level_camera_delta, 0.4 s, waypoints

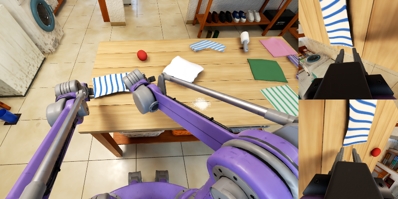R -82 590 455, -11 84 53, -17 -54 82, 27. L -306 590 410, -11 84 53, 17 54 -82, 27. Camera 670, 0 84 54, 100 0 0

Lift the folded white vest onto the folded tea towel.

R501489498493500499500 L500488498494500499500
